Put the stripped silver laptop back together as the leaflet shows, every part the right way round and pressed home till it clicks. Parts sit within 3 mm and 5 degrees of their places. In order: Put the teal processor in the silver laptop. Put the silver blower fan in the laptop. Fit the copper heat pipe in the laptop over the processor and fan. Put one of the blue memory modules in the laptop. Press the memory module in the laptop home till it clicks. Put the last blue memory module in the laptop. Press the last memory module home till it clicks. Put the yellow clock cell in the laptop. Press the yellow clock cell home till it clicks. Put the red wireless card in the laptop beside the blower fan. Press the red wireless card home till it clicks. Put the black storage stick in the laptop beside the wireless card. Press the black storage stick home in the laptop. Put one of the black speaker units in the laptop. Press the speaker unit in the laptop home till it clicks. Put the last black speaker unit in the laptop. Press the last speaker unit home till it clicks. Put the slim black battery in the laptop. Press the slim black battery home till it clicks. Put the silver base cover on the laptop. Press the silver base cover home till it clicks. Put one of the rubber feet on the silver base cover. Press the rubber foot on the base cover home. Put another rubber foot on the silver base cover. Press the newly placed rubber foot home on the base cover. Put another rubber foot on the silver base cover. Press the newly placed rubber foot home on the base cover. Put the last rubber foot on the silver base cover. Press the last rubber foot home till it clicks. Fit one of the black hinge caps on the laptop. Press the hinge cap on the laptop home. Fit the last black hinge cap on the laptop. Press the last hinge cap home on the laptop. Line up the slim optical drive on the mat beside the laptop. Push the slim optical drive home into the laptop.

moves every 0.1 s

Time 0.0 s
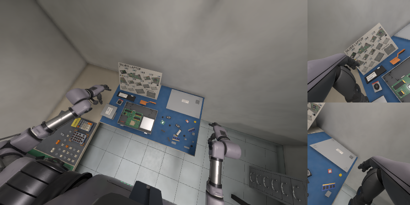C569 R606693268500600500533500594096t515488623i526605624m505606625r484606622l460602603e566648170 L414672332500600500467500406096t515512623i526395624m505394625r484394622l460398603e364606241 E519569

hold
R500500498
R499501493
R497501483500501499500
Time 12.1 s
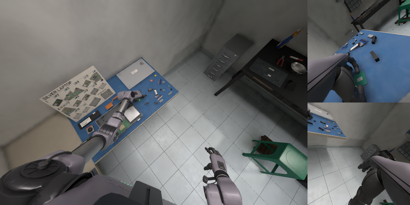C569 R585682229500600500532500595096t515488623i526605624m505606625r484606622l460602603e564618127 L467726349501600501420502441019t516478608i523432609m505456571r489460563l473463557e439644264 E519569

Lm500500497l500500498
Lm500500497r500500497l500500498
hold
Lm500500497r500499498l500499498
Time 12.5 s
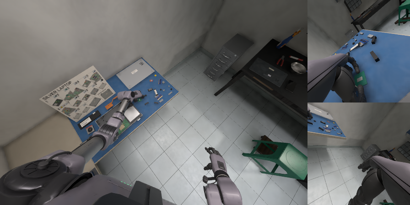C569 R585682229500600500532500595096t515488623i526605624m505606625r484606622l460602603e564618127 L467726349501600501420501441019t515478608i523432609m505456567r489460559l473463554e439644264 E519569

hold
hold
Lr500499499l500499499
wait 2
L501500500
L501497500
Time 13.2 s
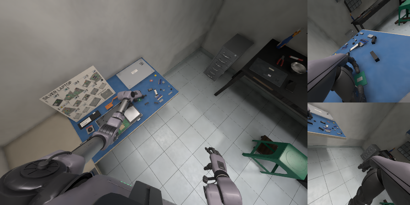C569 R585682229500600500532500595096t515488623i526605624m505606625r484606622l460602603e564618127 L467726349501600501420501441019t515478608i523432609m505456565r488458558l473461553e439644264 E519569

L501493500
L500488500
L499485500
L499482500
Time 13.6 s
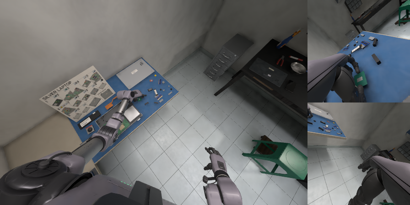C569 R585682229500600500532500595096t515488623i526605624m505606625r484606622l460602603e564618127 L467722349501600501420502441019t515478608i523432609m505456565r488458558l473461553e438645262 E519569

L500485500
hold
L500498500
hold
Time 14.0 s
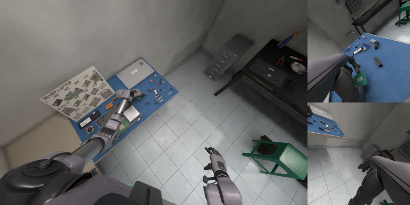C569 R585682229500600500532500595096t515488623i526605624m505606625r484606622l460602603e564618127 L467718349501600501420502441019t515478608i523432609m505456565r488458558l473461553e437646260 E519569

L500500500
L499495499500501500500
L498484496500502500500
L493479488500507500500
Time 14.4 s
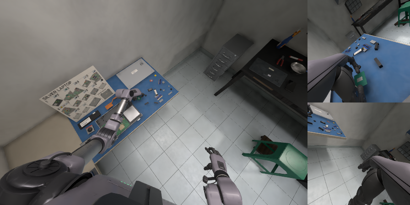C569 R585682229500600500532500595096t515488623i526605624m505606625r484606622l460602603e564618127 L467717349501600501419502441019t515478608i523432609m505456565r488458558l472461553e436646259 E519569

L487481476499514499500
L480490462499521499500
L474496452499528500500
L471500444499532500500
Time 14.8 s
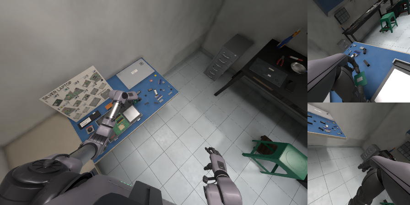C569 R585682229500600500532500595096t515488623i526605624m505606625r484606622l460602603e564618127 L460710335501600501406502466019t515478608i523432609m505456565r488458558l473461553e424648250 E519569

L470501443499533499500
L470501443498533499500
L470501444498533499500
L470501443498533498500
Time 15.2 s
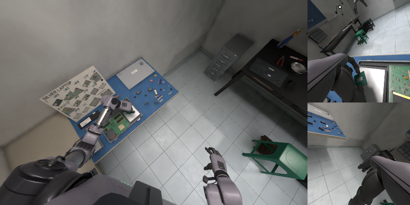C569 R585682229500600500532500595096t515488623i526605624m505606625r484606622l460602603e564618127 L448710312502600499401502512019t515478608i523432609m505456565r488458558l472461553e409645241 E519569

L470501444498533498500
L472503447499531498500
L476507453499527499500
L482514465498520499500
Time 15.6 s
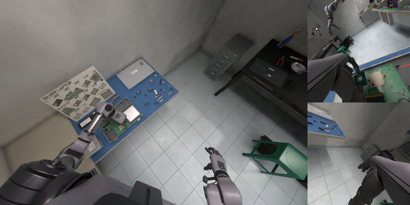C569 R585682229500600500532500595096t515488623i526605624m505606625r484606622l460602603e564618127 L436711290503600498415503552019t515478608i523432609m505456565r488458558l472461553e399642232 E519569

L490521480498512499500
L496520492499505500500
L499511498
L500503499
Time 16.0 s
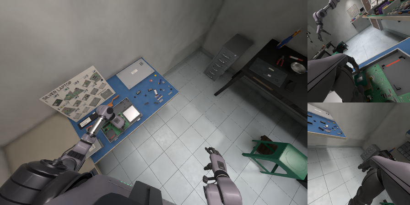C569 R585682229500600500532500595096t515488623i526605624m505606625r484606622l460602603e564618127 L434718284503600496421505561019t515478608i523432609m505456565r488458558l472461553e402643231 E519569

hold
L500500500
L500503500501501500500
L499507500503501500500
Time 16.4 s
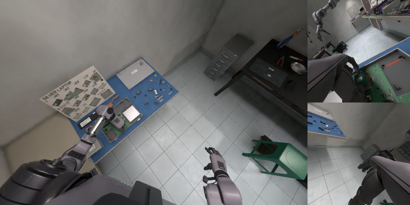C569 R585682229500600500532500595096t515488623i526605624m505606625r484606622l460602603e564618127 L433719285503600497421504561019t515478608i523432609m505456565r488458558l473461553e402643230 E519569

L499509500
L499508500
L500506501501500500500
L500505500
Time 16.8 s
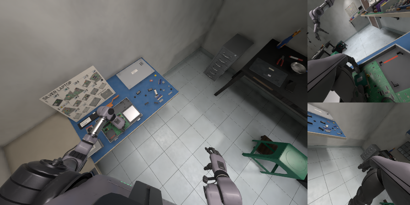C569 R585682229500600500532500595096t515488623i526605624m505606625r484606622l460602603e564618127 L433722285503600499421503562019t515478608i523432609m505456565r488458558l472461553e403644230 E519569

hold
hold
hold
Lt501498499i500503499
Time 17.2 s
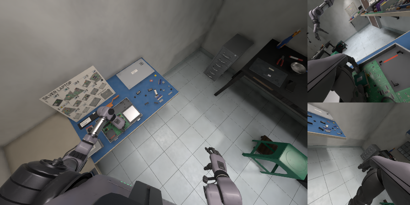C569 R585682229500600500532500595096t515488623i526605624m505606625r484606622l460602603e564618127 L433722285503600499421503562019t515477608i523431610m505456565r488458558l472461553e403644230 E519569

Lt500500499i500499500
Lt500501500
Li500499500
Lt500502500i500498500
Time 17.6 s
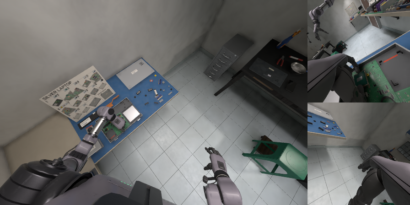C569 R585682229500600500532500595096t515488623i526605624m505606625r484606622l460602603e564618127 L433722285503600499421503562019t515478608i523431609m505456565r488458558l472461553e403644230 E519569

Lt500502500
Lt500504500i500496500
Lt500504501i500495501
Lt500504501
Li500495501
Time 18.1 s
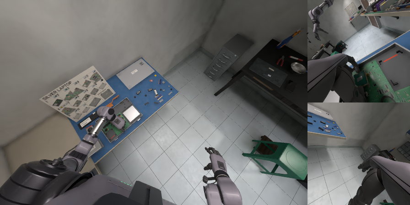C569 R585682229500600500532500595096t515488623i526605624m505606625r484606622l460602603e564618127 L433722285503600500421503562022t515480607i523430609m505456565r488458558l472461553e403644230 E519569

hold
Li500495501
Lt501503501
L501500498i501495501
L501497498
L500493498i500496501
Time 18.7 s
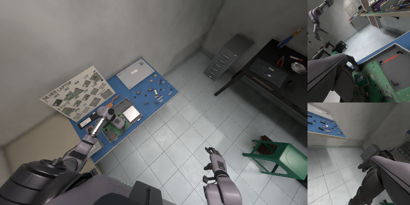C569 R585682229500600500532500595096t515488623i526605624m505606625r484606622l460602603e564618127 L433722285503600500421503562028t515483608i523425610m505456565r488458558l472461553e403644230 E519569

L500488499t500499500i500499500m500500501r500500501l500500501
L499485501t500497500i500502500m500501505r500501505l500501504
L500488500m500500506r500501505l500501505
Li500502500m500500506r500501505l500501504
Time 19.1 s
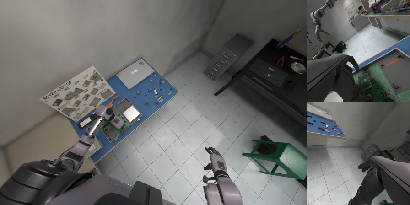C569 R585682229500600500532500595096t515488623i526605624m505606625r484606622l460602603e564618127 L433717285503600500421502562026t516482608i523425610m505457568r488459561l473462555e400642229 E519569

Lm500500504r500501504l500501503
Lm500500503
hold
L497495500t500504500i500497500
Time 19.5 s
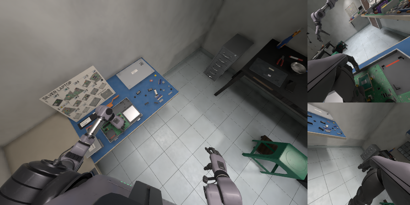C569 R585682229500600500532500595096t515488623i526605624m505606625r484606622l460602603e564618127 L433716285503600500421503562024t516481608i523426610m505457574r489460565l473463559e400642229 E519569

L493485500500501500500t500507504i501493504
L481482499500502500500t500509509i501490509
L466487497500504500500t499509511i500493510
L452494496500505500500i500495506
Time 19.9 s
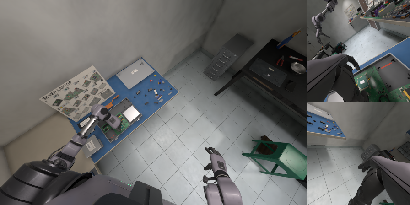C569 R585682229500600500532500595096t515488623i526605624m505606625r484606622l460602603e564618127 L426711284503600500423502564039t515491617i524416619m505457574r489460566l473463559e389636230 E519569

L444498496499505500500t500503503i500498503
L438500495499506500500i500499501
L437500495500507501500
L437501495500507501500
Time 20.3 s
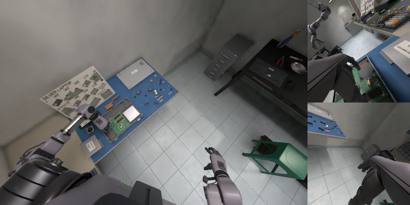C569 R585682229500600500532500595096t515488623i526605624m505606625r484606622l460602603e564618127 L401710282502600499429502570043t515493620i524414622m505457574r489460566l473463559e375623234 E519569

L438500495500506501500
L439500496500506501500
L442501496500506501500
L453505496500505501500
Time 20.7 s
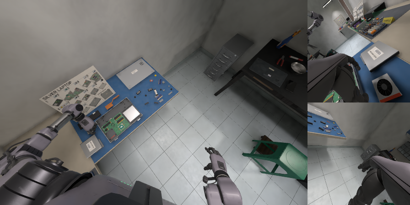C569 R585682229500600500532500595096t515488623i526605624m505606625r484606622l460602603e564618127 L376710280502600499435502576043t515493620i524414622m505457574r489460566l473463559e369615238 E519569

L467511497500503501500
L482512498500502501500
L494507499
hold
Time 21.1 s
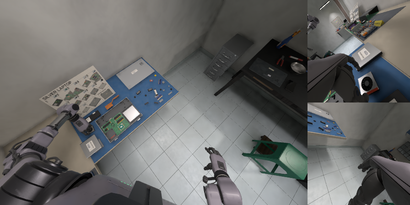C569 R585682229500600500532500595096t515488623i526605624m505606625r484606622l460602603e564618127 L367714279501600499438502578043t515493620i524414622m505457574r489460566l473463559e371618240 E519569

hold
L501500500500500500500
L501505500
L501514500
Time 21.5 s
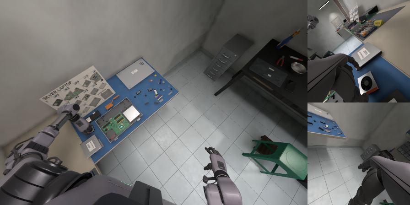C569 R585682229500600500532500595096t515488623i526605624m505606625r484606622l460602603e564618127 L367715279501600499438501578043t515493620i524414622m505457574r489460566l473463559e372618241 E519569

L502520499
L502519499
L501515500
L500511500
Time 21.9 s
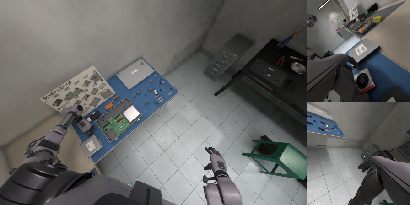C569 R585682229500600500532500595096t515488623i526605624m505606625r484606622l460602603e564618127 L367722279501600499438502578043t515493620i524414622m505457574r489460566l473463559e379625243 E519569

L500506500
hold
L500502499
Lt500501501
hold
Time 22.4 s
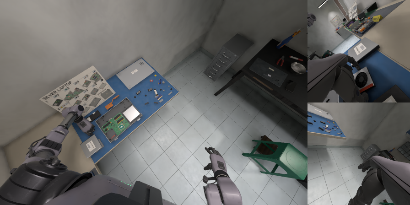C569 R585682229500600500532500595096t515488623i526605624m505606625r484606622l460602603e564618127 L367723279501600499438501579042t515492620i524414622m505457574r489460566l473463559e380626243 E519569

L501503499t500498495i500503495
L501505499t501497493i500505493
L501506499t501496493i500504493
L500504500t500495493i500505493
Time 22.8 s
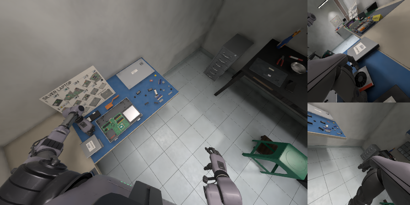C569 R585682229500600500532500595096t515488623i526605624m505606625r484606622l460602603e564618127 L367725279501600499438501578037t516489614i524418615m505457574r489460566l473463559e381627244 E519569

Lt500497498i500501499
L500501500t500494501i499506501m500500499r500500499
Lt501490502i499512501m500500497r500500497l500500498
Lt501485500i499517498
